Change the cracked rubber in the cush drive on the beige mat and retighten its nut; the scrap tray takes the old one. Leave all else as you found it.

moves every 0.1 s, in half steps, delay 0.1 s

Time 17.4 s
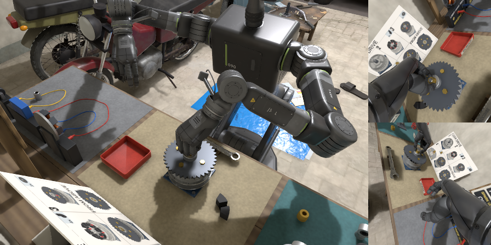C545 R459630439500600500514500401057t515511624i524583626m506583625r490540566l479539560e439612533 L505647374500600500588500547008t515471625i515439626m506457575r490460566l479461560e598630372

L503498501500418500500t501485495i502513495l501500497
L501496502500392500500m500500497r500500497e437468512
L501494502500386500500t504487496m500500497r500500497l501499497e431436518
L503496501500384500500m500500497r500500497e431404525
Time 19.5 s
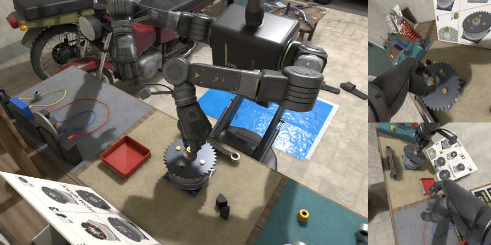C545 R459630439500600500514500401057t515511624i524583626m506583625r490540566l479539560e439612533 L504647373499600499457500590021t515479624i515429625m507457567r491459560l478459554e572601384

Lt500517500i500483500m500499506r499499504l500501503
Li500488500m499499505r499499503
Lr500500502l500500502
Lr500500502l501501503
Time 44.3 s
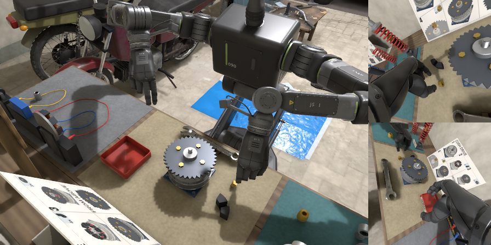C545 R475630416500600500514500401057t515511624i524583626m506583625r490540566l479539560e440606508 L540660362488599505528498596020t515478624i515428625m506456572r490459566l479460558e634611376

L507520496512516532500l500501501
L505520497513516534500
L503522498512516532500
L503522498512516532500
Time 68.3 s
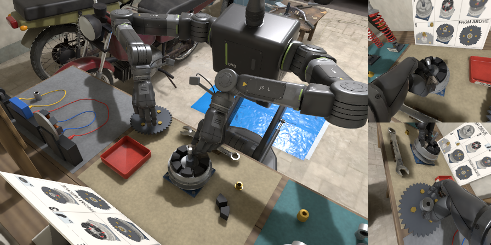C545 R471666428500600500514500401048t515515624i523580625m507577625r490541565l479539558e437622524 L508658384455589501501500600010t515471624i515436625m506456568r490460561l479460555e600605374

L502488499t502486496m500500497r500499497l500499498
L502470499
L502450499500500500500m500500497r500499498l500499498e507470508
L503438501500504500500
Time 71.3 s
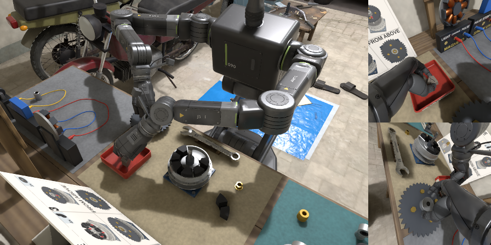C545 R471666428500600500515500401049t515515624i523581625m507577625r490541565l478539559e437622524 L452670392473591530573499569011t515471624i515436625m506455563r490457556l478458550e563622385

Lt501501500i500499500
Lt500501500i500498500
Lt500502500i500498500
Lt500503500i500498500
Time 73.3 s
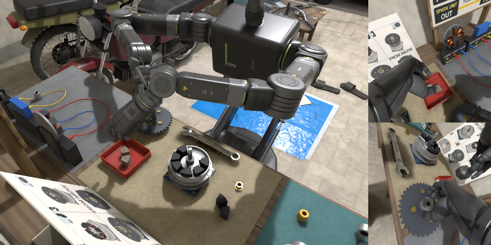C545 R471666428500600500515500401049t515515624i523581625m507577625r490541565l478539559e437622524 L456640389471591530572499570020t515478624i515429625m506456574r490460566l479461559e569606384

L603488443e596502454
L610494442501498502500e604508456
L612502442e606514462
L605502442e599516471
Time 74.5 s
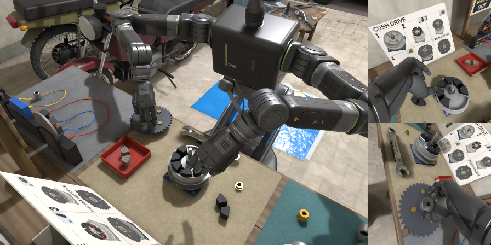C545 R471666428500600500514500401049t515514624i523581625m506577625r490541565l478539559e437622524 L515638355469590531570500571020t515478624i515429625m506456574r490460566l479461559e624614373

L576542455e560528511
L553578471500498500500e547538509
L524598490e529540506
L510606501e518540503
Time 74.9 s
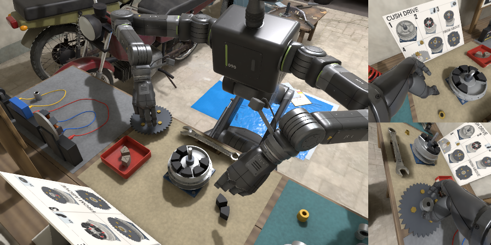C545 R471666428500600500514500401050t515514624i523581625m506577625r490541565l478539559e437622524 L528648347468590530569500572020t515478624i515429625m506456574r490460566l479461559e634620375

L502590503501498502500e508534502
L500566504e503524501
L499536503
hold
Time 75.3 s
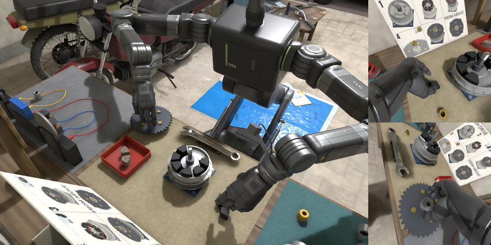C545 R471666428500600500515500401050t515514624i523581625m506577625r490541565l478539559e437622524 L528664347467589531569500573020t515478624i515429625m506456574r490460566l479461559e635625375

hold
hold
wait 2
L499498503
L500496504
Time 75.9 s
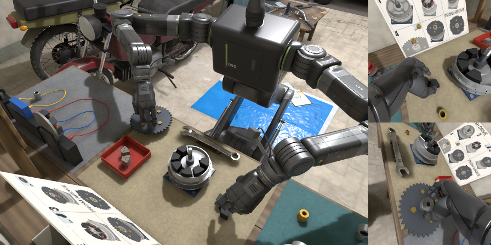C545 R471666428500600500515500401050t515514624i523581625m506577625r490541565l478539559e437622524 L528665347467589531568500573020t515478624i515429625m506456574r490460566l479461559e635625375

hold
hold
hold
L499512505500498500500
L496526509500496500500
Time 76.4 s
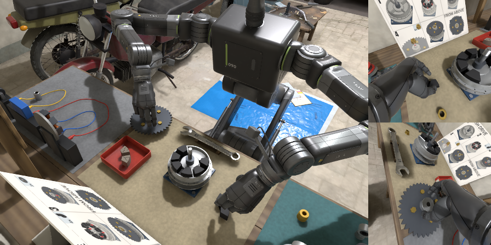C545 R471666428500600500515500401050t515514624i523581625m506577625r490541565l478539559e437622524 L528665348467589530568500573020t515478624i515429625m506456574r490460566l479461559e636625375

L496532509
L498526504500498500500
hold
L501504502
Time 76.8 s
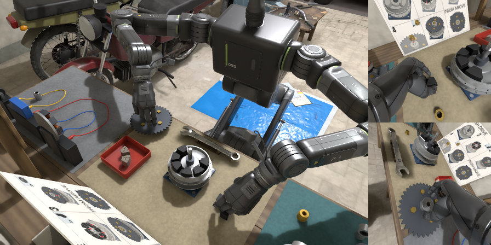C545 R471666428500600500515500401050t515514624i523581625m506577625r490541565l478539559e437622524 L527671349467590530567500574020t515478624i515429625m506456574r490460566l479461559e635627375

L501498502
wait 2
Lt500495500i500505500
hold
Li500505500
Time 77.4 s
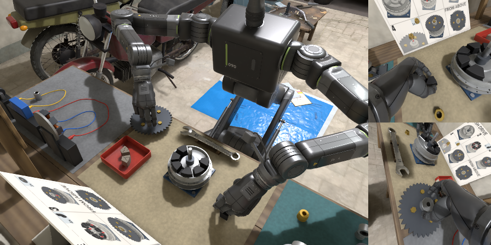C545 R471666428500600500515500401050t515514624i523581625m506577625r490541565l478539559e437622524 L527671349467589530567500574015t515474624i515432626m506456574r490460566l479461559e635627375

Lt500496500i500505500
Li500505500
Lt500499500i500503499
Lt501493498i501508497m500500499r500500498l500499499
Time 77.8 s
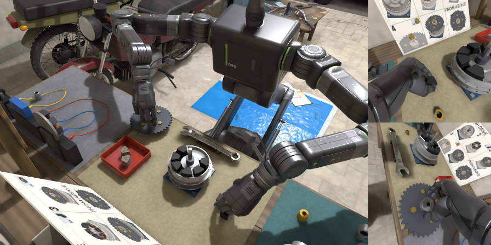C545 R471666428500600500515500401050t515514624i523581625m506577625r490541565l478539559e437622524 L527671349467589530567500574013t515473625i515435626m506456574r490460566l479461559e635627375

Lt501488497i502513496m500500497r500500497l500500497
Lt501486496i502513496l501500497
Lt501486496i502513496m500500497r500500497l501500497
Lm500500497r500500497
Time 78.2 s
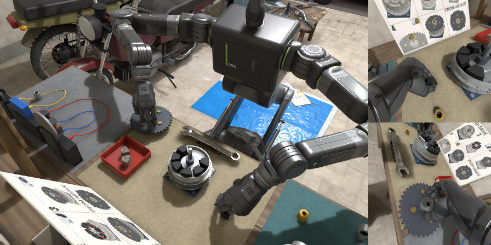C545 R471666428500600500515500401050t515514624i523581625m506577625r490541565l478539559e437622524 L527672349467590530567500574011t515472624i515437625m506456571r490460563l479461556e635627375

Lt501486496m500500497l500500498
L500488500m500500497r500500497l500500498
L500470500499498498500
L498442501500492496500m500500497r500499497l500499498
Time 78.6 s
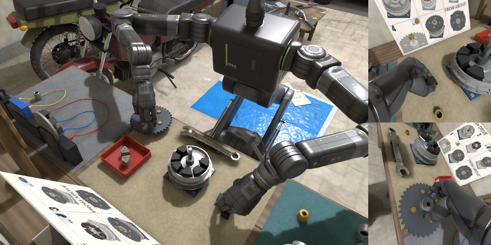C545 R471666428500600500515500401050t515514624i523581625m506577625r490541565l478539559e437622524 L527670349467590530567500575010t515471624i515436625m507456567r491460559l479461554e635627375

L496412505502484492500
L497392507504478488500m500500497r499499498e478446494
L498382508503474486500r499499499l500499499e472436496
L493390520505470485500e463434497
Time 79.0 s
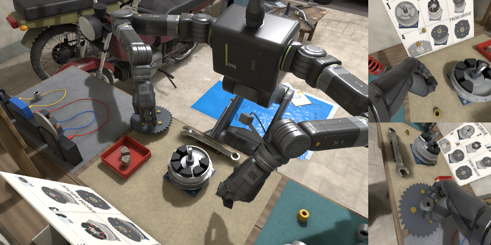C545 R471666428500600500515500401050t515514624i523581625m507577625r490541565l478539559e437623524 L527651349469591527556494583010t515471624i515436625m507456564r490459557l479460552e632618374

L476404545507468484500m500499499r500499499l500499499
L460432573509468483500
L446456593507468484500
L442476602508470486500
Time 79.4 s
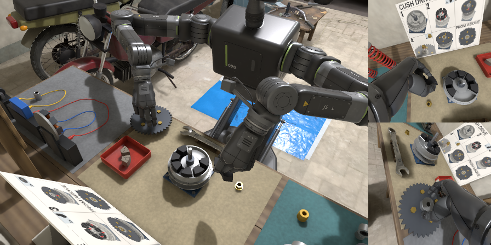C545 R471666428500600500515500401050t515514624i523581625m507577625r490541565l478539559e437623524 L520637361473593526536485592011t515471624i515436625m507455563r490458556l478459551e620606374

L443484607509472488500e406450507
L447496599509472488500e408456513
L452512587509470488500e409466515
L464536561509472488500e426490509
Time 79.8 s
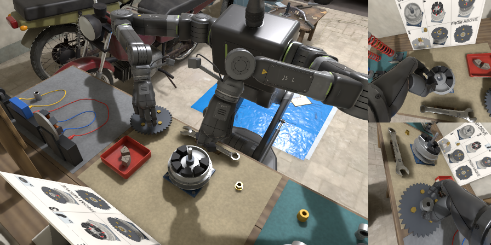C545 R471666428500600500515500401049t515515624i523581625m507577625r490541565l478539559e437622524 L509636380476594525516478596011t515471624i515436625m507455563r490458556l478459551e603598376

L482552529509480492500e457508502
L498558508507488496500
L504550500
L504532502
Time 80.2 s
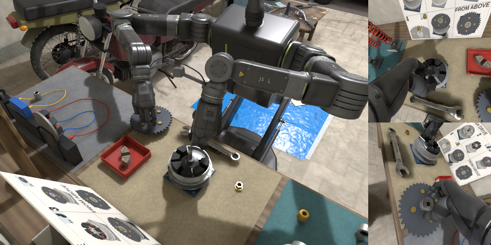C545 R471666428500600500515500401049t515514624i523581625m506577625r490541565l478539559e437622524 L507647383477593527505473596011t515471624i515436625m507455563r490458556l478459551e597600376

L501514502500500500500
L502502499
hold
L502500499
hold
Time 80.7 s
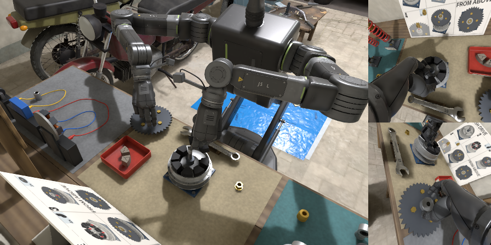C545 R471666428500600500514500401049t515515624i523581625m507577625r490541565l478539559e437622524 L507649384477593527505473596011t515471624i515437625m507455563r490458556l478459551e597601375

L500508500
L501514502
L502516503
L501514502
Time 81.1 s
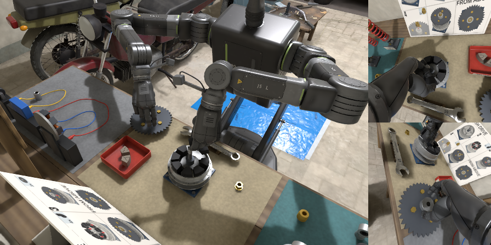C545 R471666428500600500515500401049t515514624i523581625m506577625r490541565l478539559e437622524 L507651384477593527505473596011t515471624i515436625m507455563r490458556l478459551e597603375

L501514502
L500516500
L500514500
L497508499
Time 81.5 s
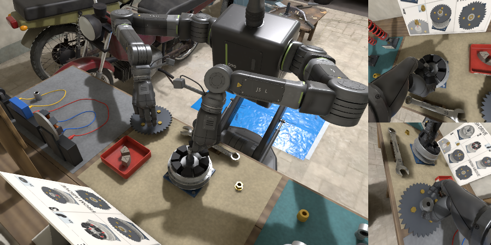C545 R471666428500600500515500401049t515514624i523581625m506577625r490541565l478539559e437622524 L507654384477593527504473596011t515471624i515437625m507455563r490458556l478459551e597604375

L497504499498502501500
L496500498497502502500
L497500499491502508500
L499500503482500513500
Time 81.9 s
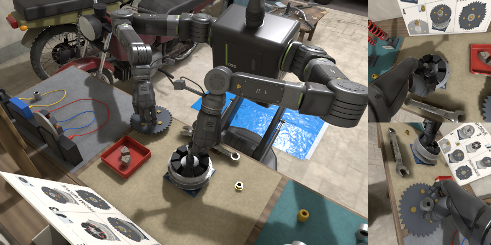C545 R471666428500600500515500401049t515514624i523581625m507577625r490541565l478539559e437622524 L507655383475594524505476597011t515471624i515437625m507455563r490458556l478459551e597605375

L501502506475500517500
L506502510472502519500e513496499
L507506512475502520500e513498499
L509508511480502517500
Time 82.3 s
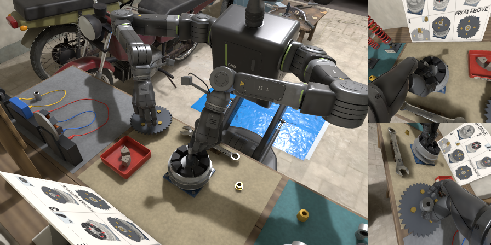C545 R471666428500600500515500401049t515514624i524581625m507577625r490541565l478539559e437623524 L507656384464593508507494600011t515471624i515436625m507455563r490458556l478459551e600604374

L506508506487500510500
L505512504
hold
hold
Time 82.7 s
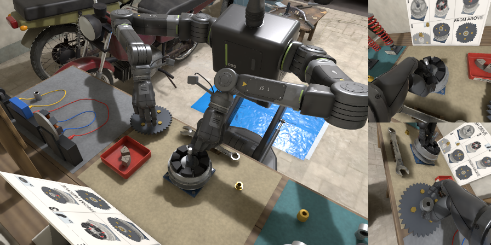C545 R471666428500600500514500401049t515514624i523581625m507577625r490541565l478539559e437622524 L507658385459591503507500600011t515471624i515436625m507455563r490458556l478459551e600606374

hold
R502498508t500504499i500499500m500499500 Lt500490497i501510497r500499500
R501498513t501515498i500494500m500495499r500500499l501500499 L503500501t500497499i501504499
R503498512t502526495i499488499m499489498r500500497l501500497 Lt500501500i500499500r500501500
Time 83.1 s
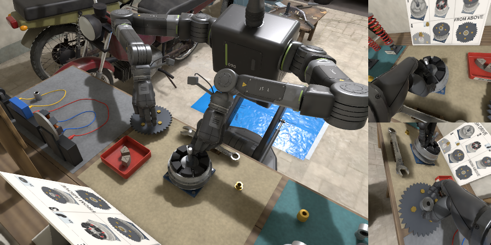C545 R471666429500600500515500401044t515519624i524580625m506575625r490541564l479539559e437622525 L507658385460591503507500600011t515471624i515436625m507455563r490457556l478459551e600606374

Rt503532491i499484498m499486496 L503496501t500501500i500499500r500501500
Rm499487496r500500497l501500497 L503480501t500502500i500499500
Rt503530490i499487498m500481495r500500497 L503462501t500503500i500498500
Rt503531489m500481494l500500498 L503444501501504497500
